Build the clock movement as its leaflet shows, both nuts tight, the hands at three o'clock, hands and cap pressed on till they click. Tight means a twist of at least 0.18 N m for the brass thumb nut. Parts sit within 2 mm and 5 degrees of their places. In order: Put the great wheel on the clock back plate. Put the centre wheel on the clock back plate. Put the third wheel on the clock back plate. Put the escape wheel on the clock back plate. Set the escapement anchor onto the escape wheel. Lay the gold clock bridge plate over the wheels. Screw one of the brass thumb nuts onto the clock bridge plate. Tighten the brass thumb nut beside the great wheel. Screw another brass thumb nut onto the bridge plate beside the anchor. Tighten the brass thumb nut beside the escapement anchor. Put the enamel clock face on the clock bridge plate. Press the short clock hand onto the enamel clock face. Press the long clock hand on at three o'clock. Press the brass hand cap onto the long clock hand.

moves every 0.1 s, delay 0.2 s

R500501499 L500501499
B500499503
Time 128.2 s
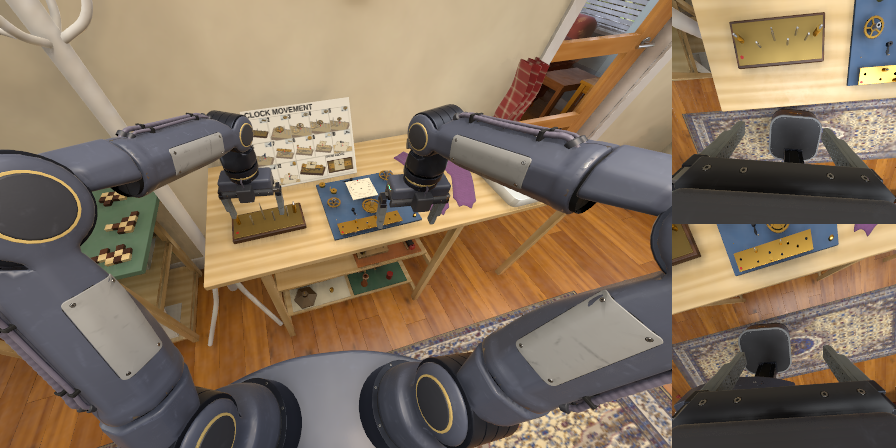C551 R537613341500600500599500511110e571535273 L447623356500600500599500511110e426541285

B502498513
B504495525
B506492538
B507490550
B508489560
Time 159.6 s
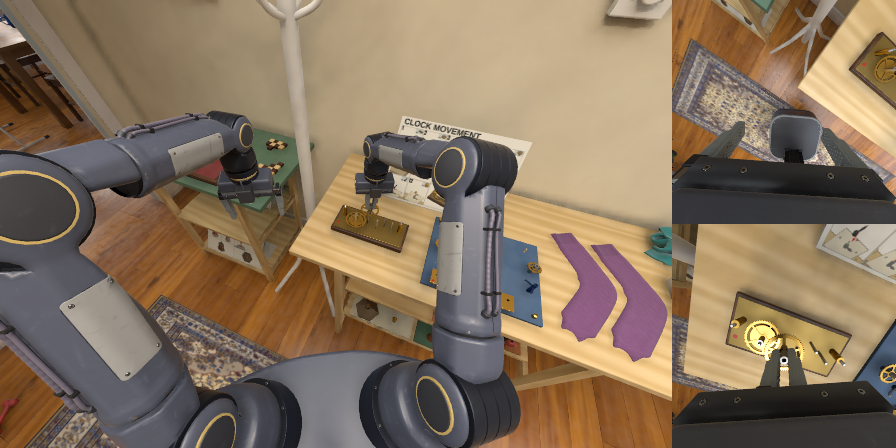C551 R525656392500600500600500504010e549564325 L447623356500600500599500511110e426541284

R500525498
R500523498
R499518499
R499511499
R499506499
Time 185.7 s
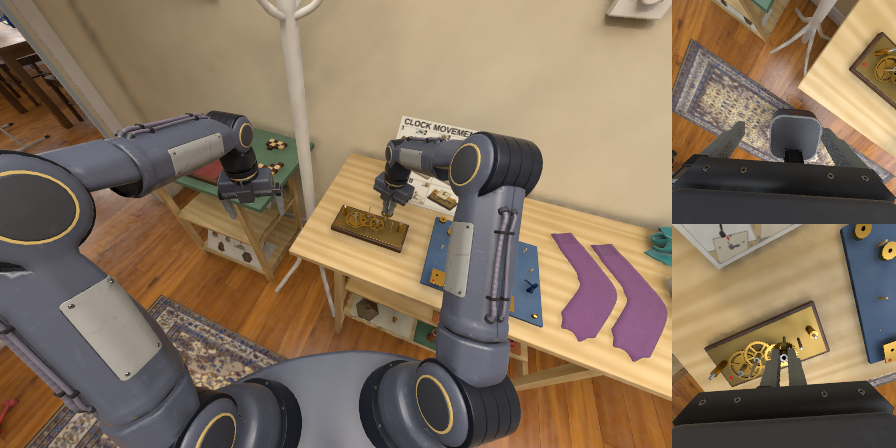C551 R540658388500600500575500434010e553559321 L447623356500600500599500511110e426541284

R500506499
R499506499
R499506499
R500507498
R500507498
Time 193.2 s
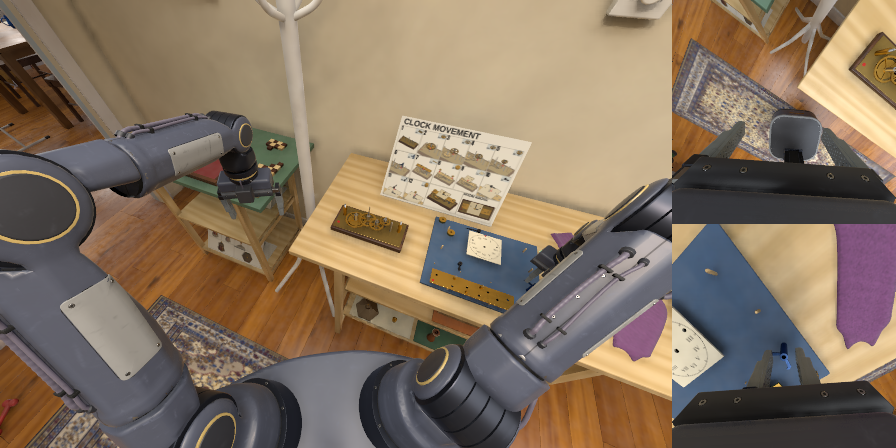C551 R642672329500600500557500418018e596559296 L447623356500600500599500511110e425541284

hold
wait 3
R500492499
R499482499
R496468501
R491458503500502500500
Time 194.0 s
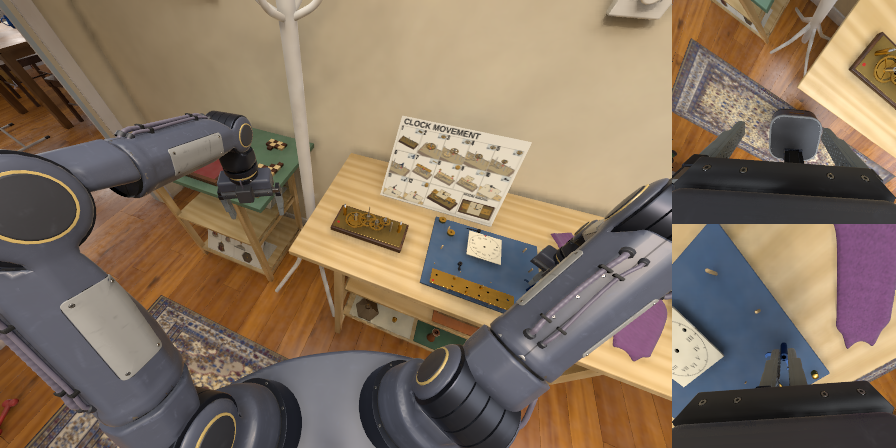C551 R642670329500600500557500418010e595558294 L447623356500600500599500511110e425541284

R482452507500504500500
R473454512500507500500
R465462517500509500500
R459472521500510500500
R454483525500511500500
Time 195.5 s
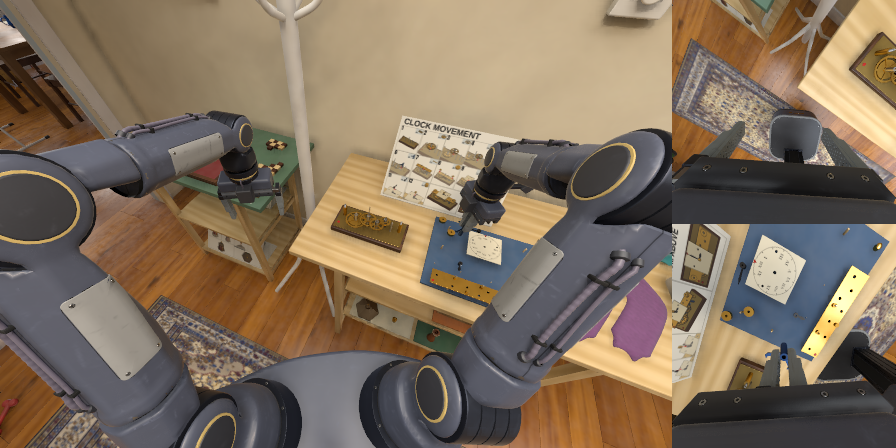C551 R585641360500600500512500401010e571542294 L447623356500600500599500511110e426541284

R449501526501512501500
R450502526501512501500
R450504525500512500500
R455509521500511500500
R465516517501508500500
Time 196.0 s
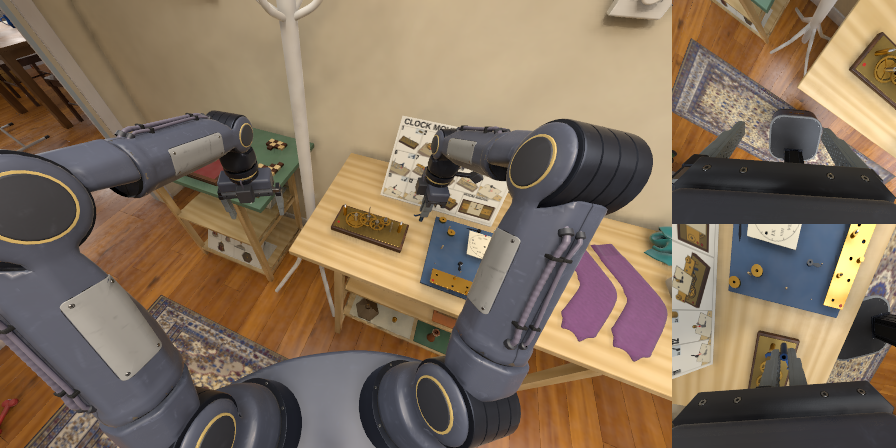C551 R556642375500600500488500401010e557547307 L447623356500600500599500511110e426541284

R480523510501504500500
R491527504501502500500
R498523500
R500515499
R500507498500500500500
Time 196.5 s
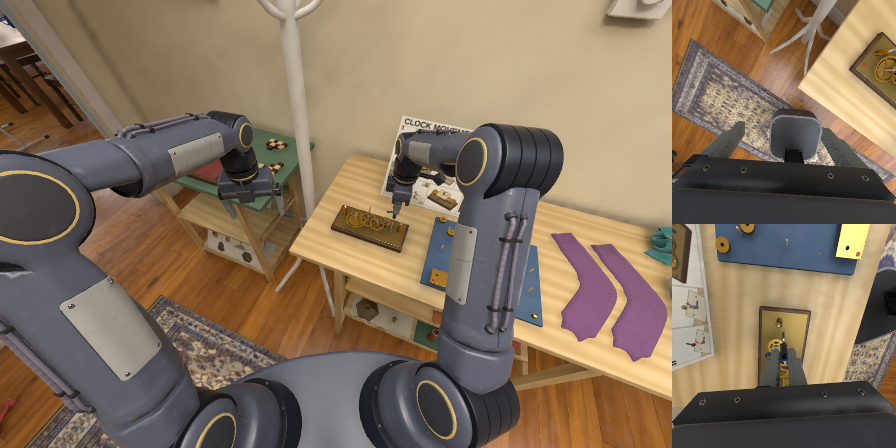C551 R544652382500600500477500403010e550553315 L447623356500600500599500511110e426541284

R500503498
R500501499
hold
hold
hold
hold
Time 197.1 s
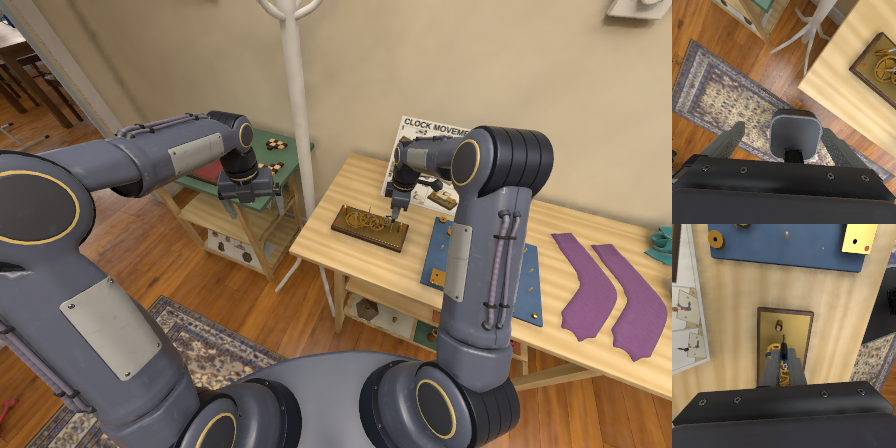C551 R544655382500600500477500403010e550553316 L447623356500600500599500511110e426541284

hold
R499501499
R500502498
R500502498
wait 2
R499501499
hold
R499502499
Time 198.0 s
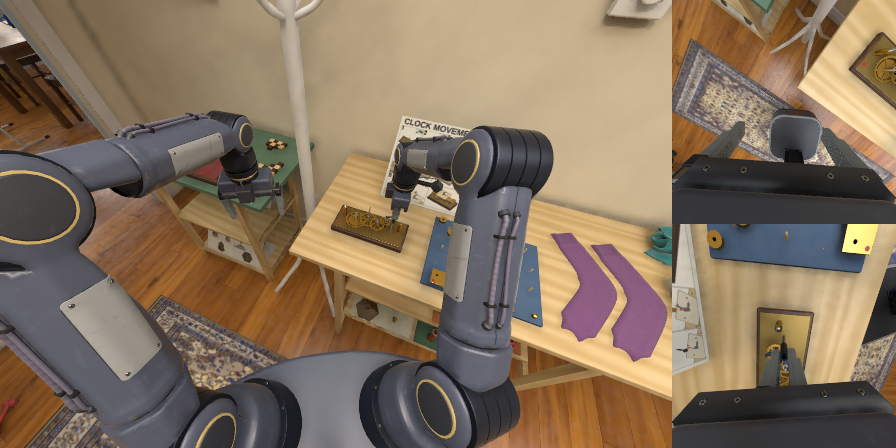C551 R544655382500600500477500403010e550553316 L447623356500600500599500511110e426541284

R499503499
R499504499
R500504499
R500505499
R500505499
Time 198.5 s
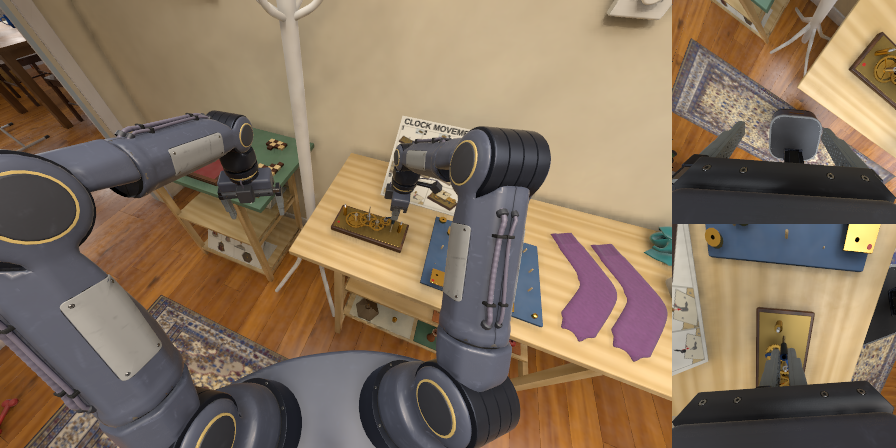C551 R544657382500600500477500403010e550554317 L447623356500600500599500511110e426541284

R500506499
R500506499
R500506499
R499506499
R499506499
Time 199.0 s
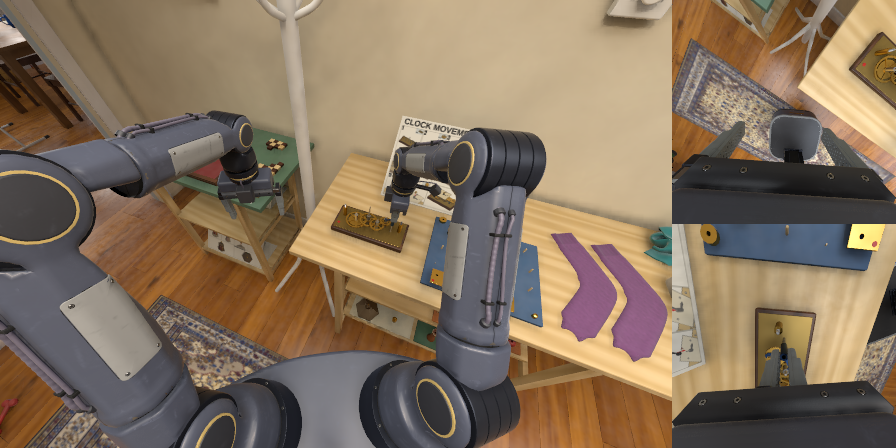C551 R544659382500600500477500403010e550555318 L447623356500600500599500511110e426541284

R499506499
R500506499
R500506499
R499506499
R499506498
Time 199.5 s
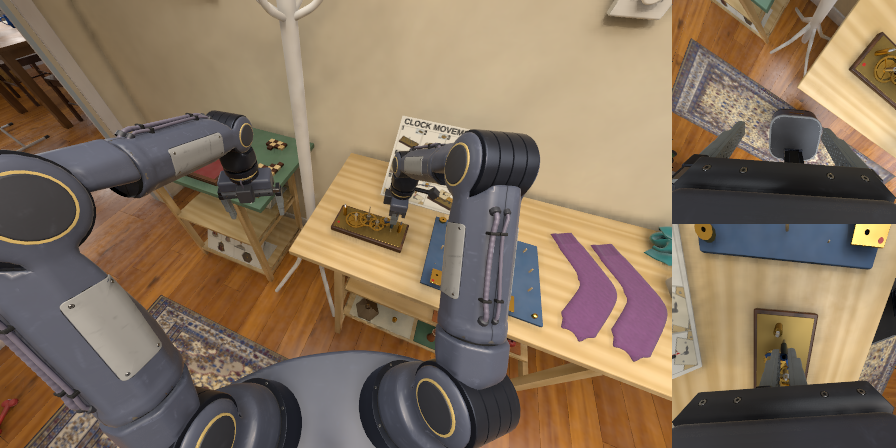C551 R544663382500600500477500403010e550557319 L447623356500600500599500511110e426541284

R500507498
R500507499
R500506499
R500506499
R500506499
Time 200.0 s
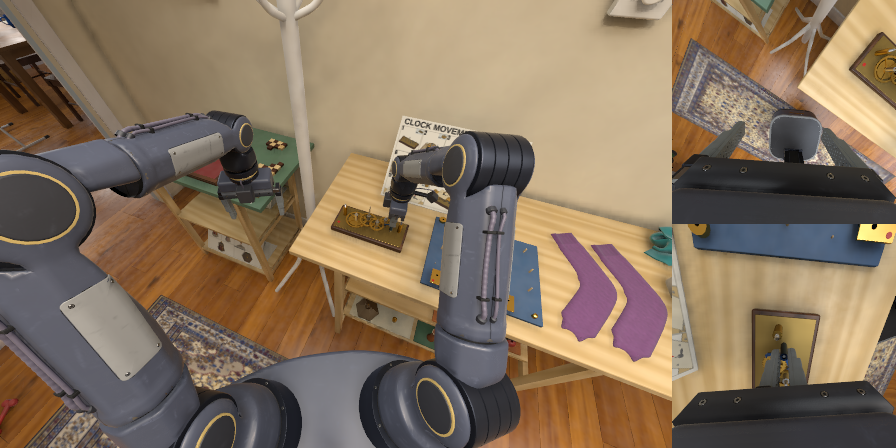C551 R544666382500600500477500403010e550558320 L447623356500600500599500511110e426541284

R500506498
R500505498
R500504498
hold
hold
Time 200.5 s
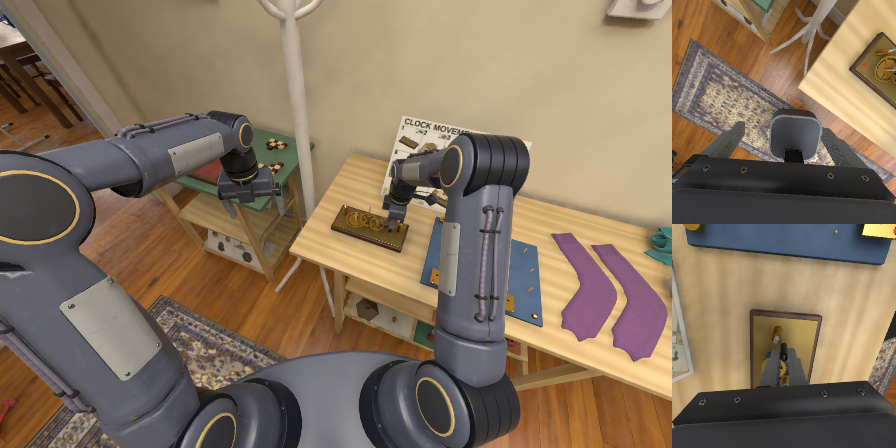C551 R544668382500600501477500403010e549559321 L447623356500600500599500511110e426541284

R500500499
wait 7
R499500499500500500514
R499500499500500500508
hold
hold
hold
hold
hold
hold
R500495499
R500487498
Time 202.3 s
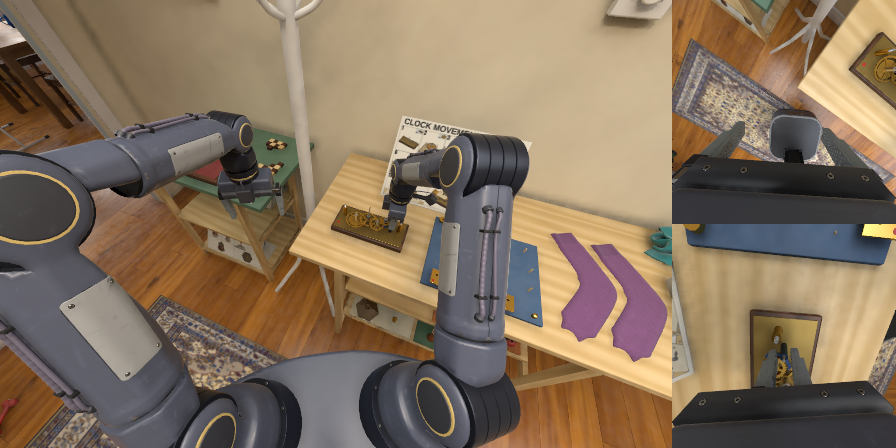C551 R544668382500600500477500403018e549559322 L447623356500600500599500511110e426541284

R500472498500499500500
R501462496500496500540
R507462491500488500540
R513470485500479500540
R520483479500468500540
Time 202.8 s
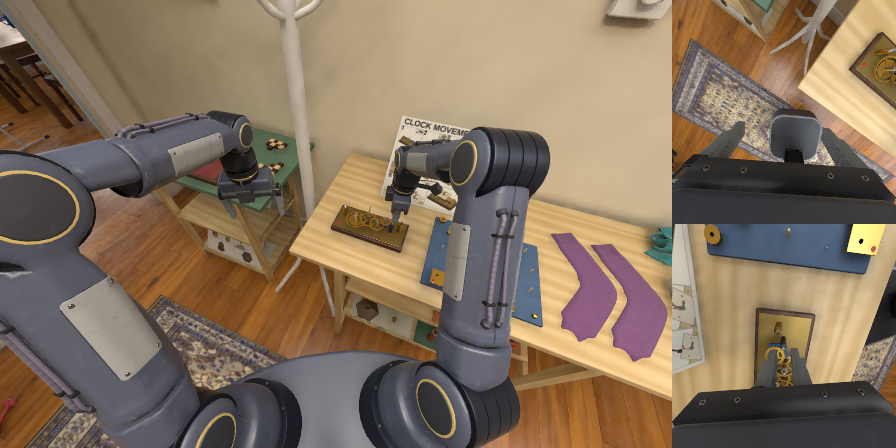C551 R545654380500600501485500401018e552552315 L447623356500600500599500511110e426541284

R524495476500461499540
R527500473500458499535
R527500472499458500500
R526499471499457500500
R525499471500457500500
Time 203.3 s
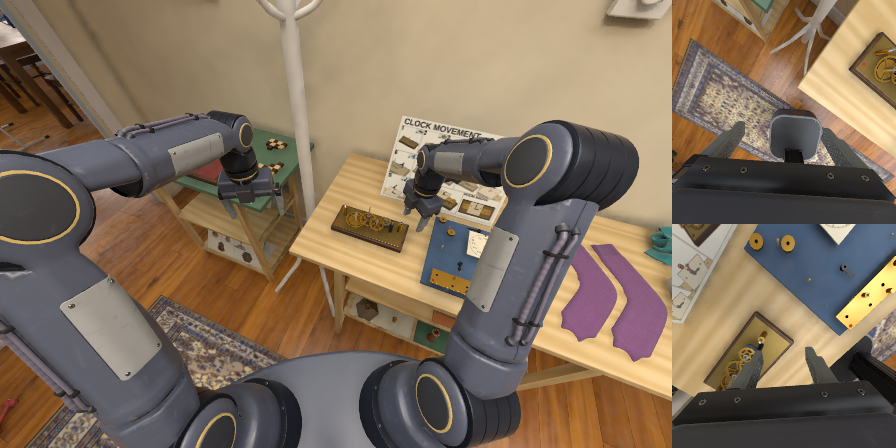C551 R558649368500600500551500414066e564546304 L447623356500600500599500511110e426541284

R525500472500457500500
R525501473500457500500
R525501473500457500500
R526500472500456499500
R526500472500456499500
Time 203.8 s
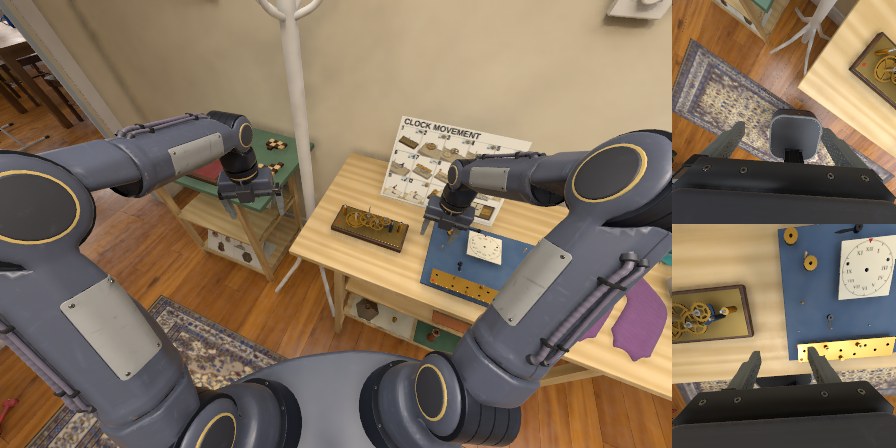C551 R572649354499600500597501475066e574543292 L447623356500600500599500511110e426541284

R526501472500457500500
R526506472500457500500
R526511471500457500500
R526521472500456499500
R526530473500457499500
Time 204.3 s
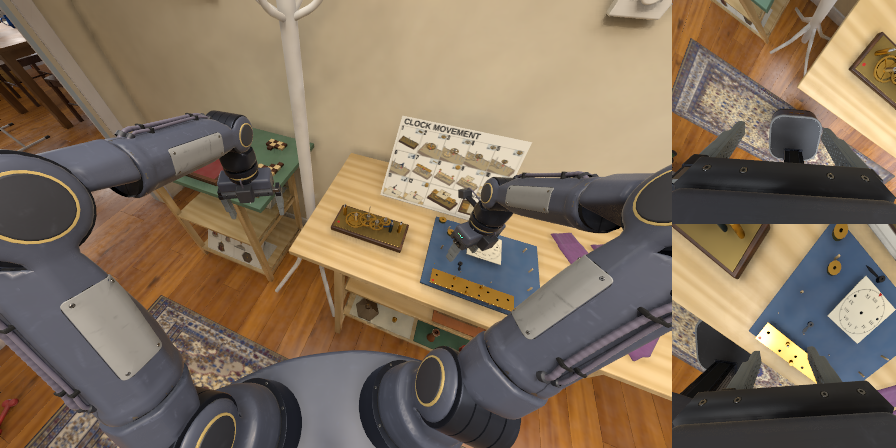C551 R585651341499600501590500544066e579541283 L447623356500600500599500511110e426541284

R522535476500463500500
R517535479500469500500
R510526487500481499500
R505517493500490499500
R502506498
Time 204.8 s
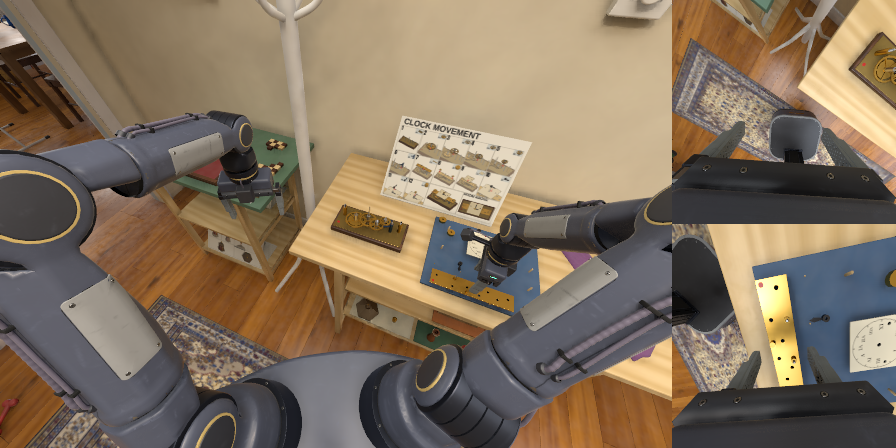C551 R597668329499600500542500591066e587546284 L447623356500600500599500511110e425541284

R501502499500499500500
hold
hold
hold
R499506500
R499512500
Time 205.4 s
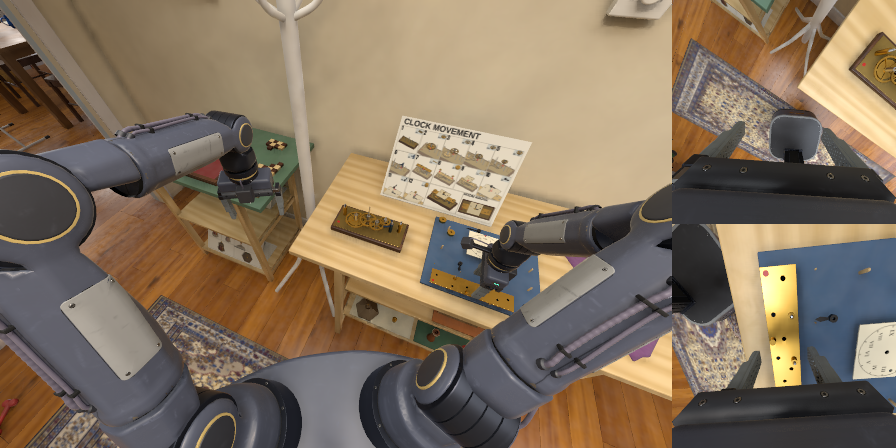C551 R598669329500600500539500592066e588546285 L447623356500600500599500511110e425541284

R499519501
R499522501
R499518500
R499511500
hold
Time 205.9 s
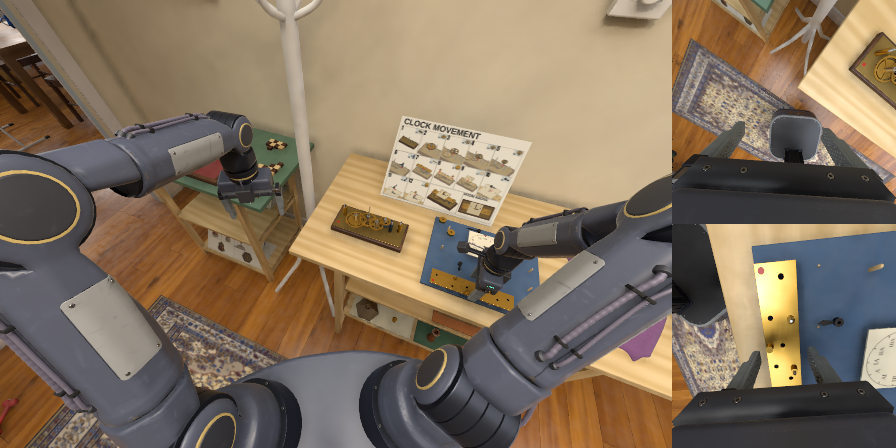C551 R598677329499600500539500592066e590551291 L447623356500600500599500511110e425541284

R499501499
hold
hold
R500500499500499500460
R499500499500499500460
R499500499500500500460
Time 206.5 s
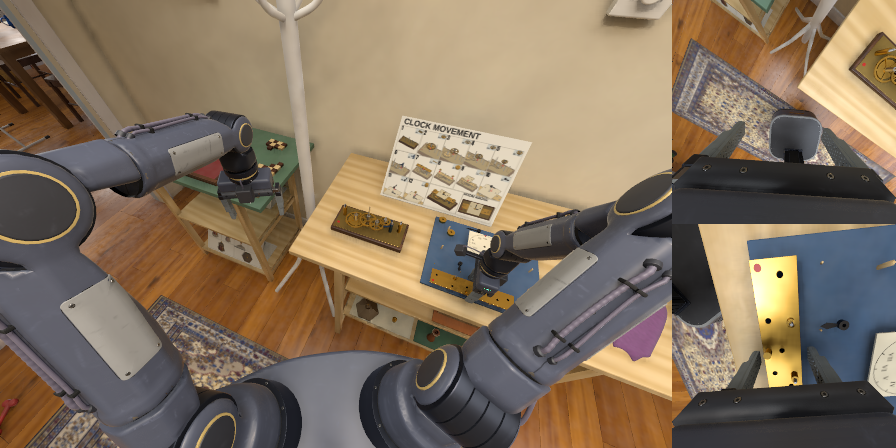C551 R598679329500600500539500592066e591552292 L447623356500600500599500511110e425541284

hold
R500501499500500499460
R500501500500500499490
R500501499500500500490
R499501499501500500490
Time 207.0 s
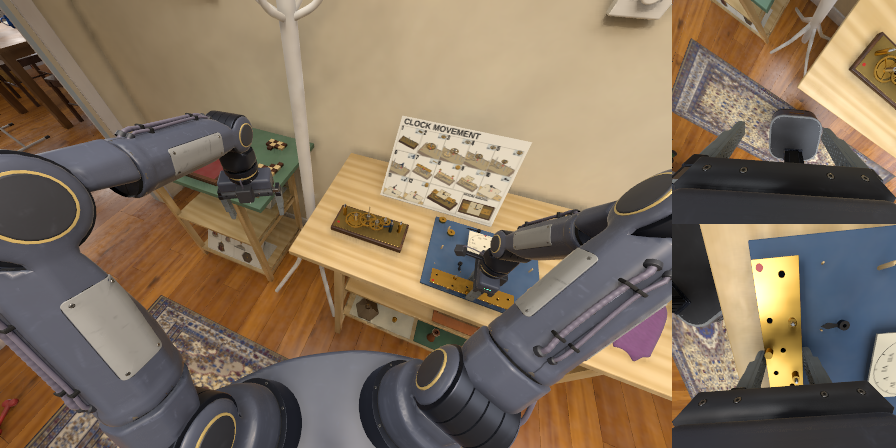C551 R598679329500600500539500592050e591552292 L447623356500600500599500511110e425541284

hold
R499501499500500500500
hold
hold
hold
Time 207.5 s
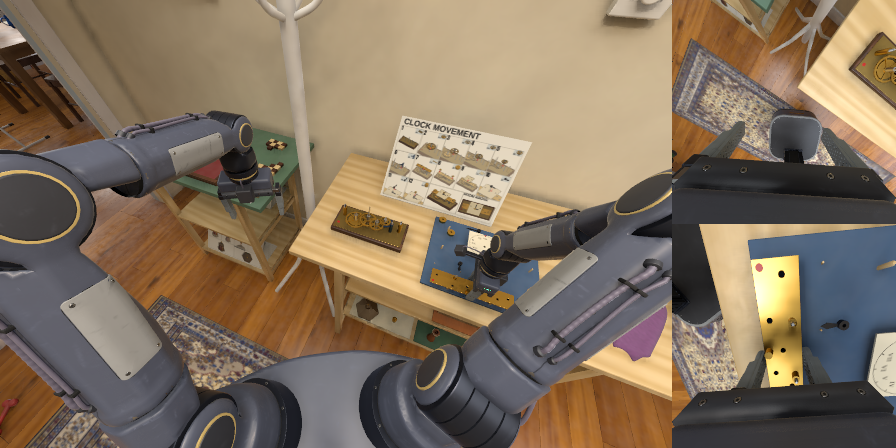C551 R598679329500600499539501592050e591552292 L447623356500600500599500511110e425541284

hold
R499493499
R498484500
R496469503
R492457505
R485452512
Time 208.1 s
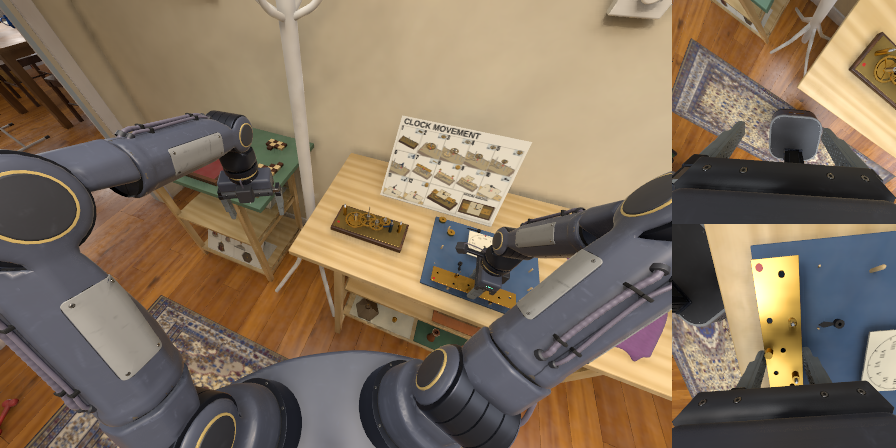C551 R597673330500600500539500592050e588548288 L447623356500600500599500511110e425541284

R478456519
R470464526
R465472531
R461482534
R459491535
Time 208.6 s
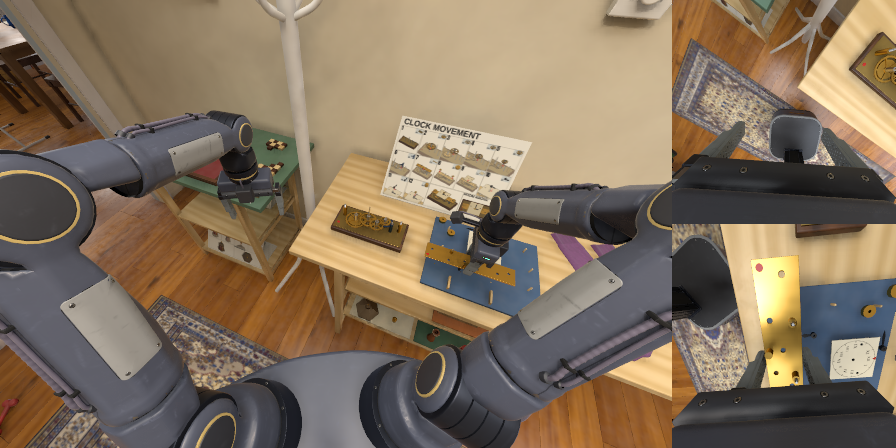C551 R587653339500600500539500592050e582542281 L447623356500600500599500511110e425541284

R456495537
R455497536
R456499535e492514533
R455501536
R457501536
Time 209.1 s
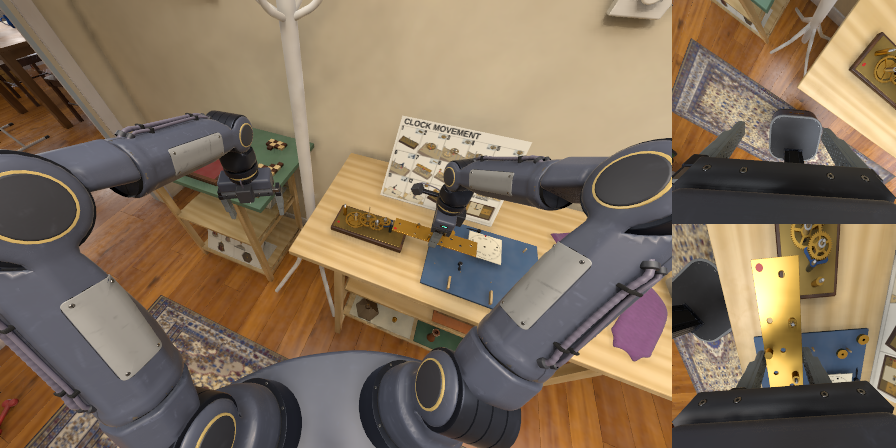C551 R565649358500600499539501592050e578545293 L447623356500600500599500511110e426541284

R458500535
R458499535
R458499534
R460500533
R463502530
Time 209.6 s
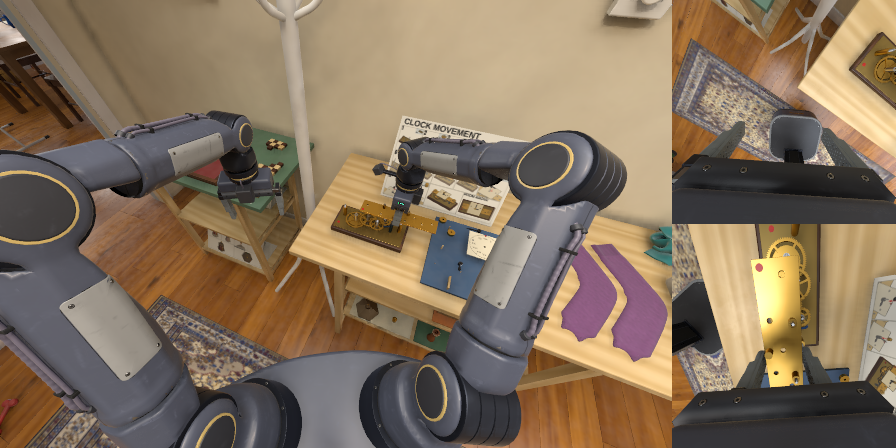C551 R541650379500600499539501592050e567556314 L447623356500600500599500511110e426541284

R472507522
R482510513
R492510506
R498507502
R500504499
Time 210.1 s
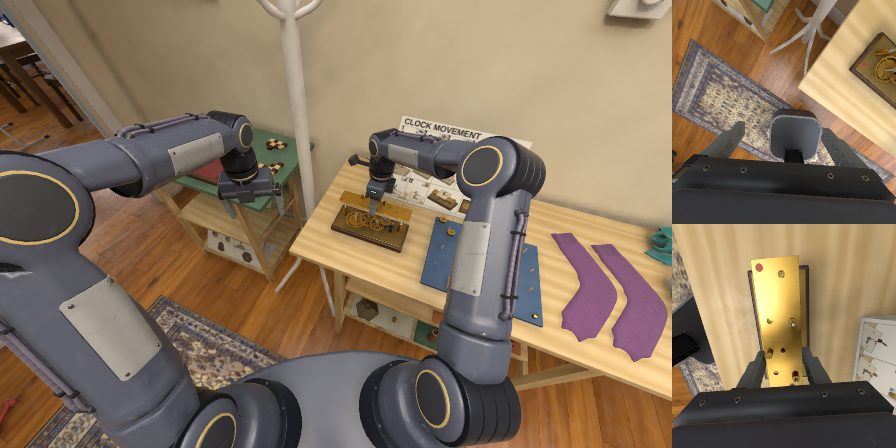C551 R528653389500600499539501592050e559563323 L447623356500600500599500511110e426541284

hold
hold
R500499499
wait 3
R499501499
R499502500
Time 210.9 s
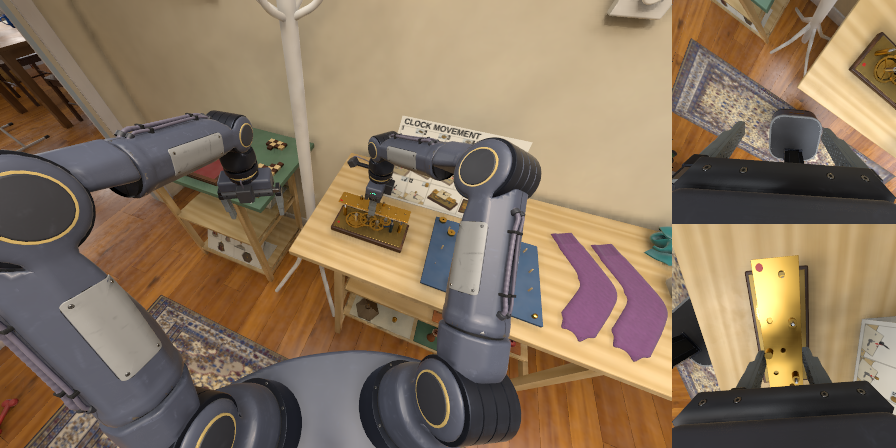C551 R528655390500600500539500592050e558564324 L447623356500600500599500511110e426541284

R499502500
R499502499
R499503499
R499503498
R499504499
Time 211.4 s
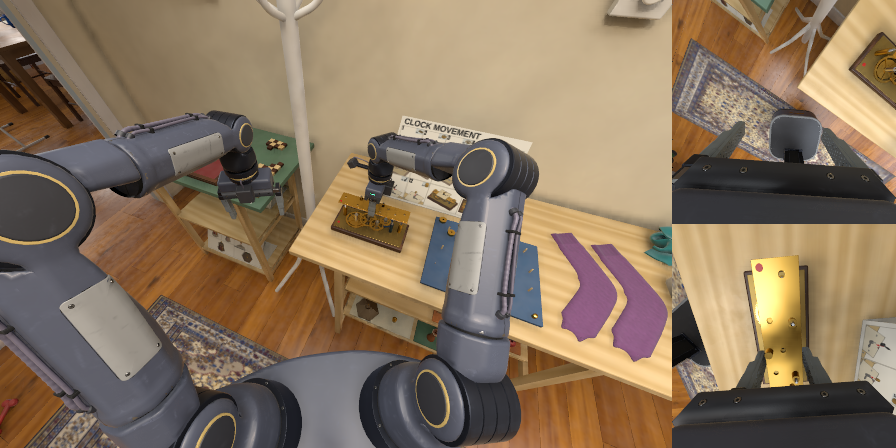C551 R528656390500600500539500592050e558565325 L447623356500600500599500511110e426541284

R499504499
R500505499
R500505499
R500505498
R499504499
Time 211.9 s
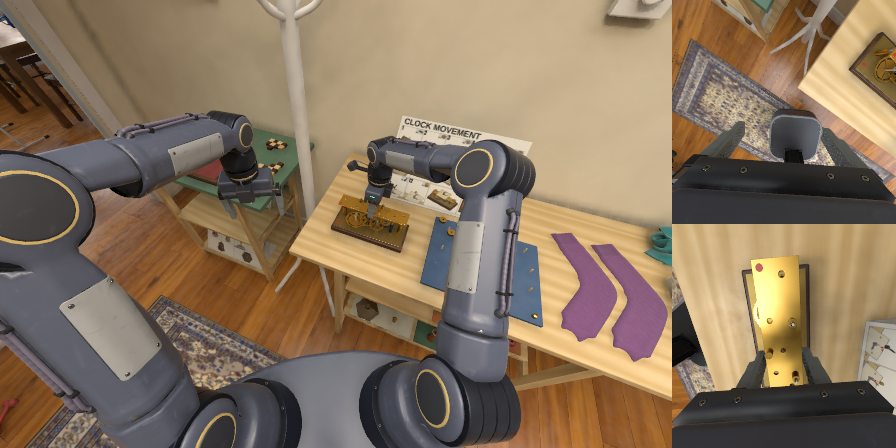C551 R528659390500600500539500592050e558567326 L447623356500600500599500511110e426541284

R499505499
R500505499
R500505499
R500504498
R499504498
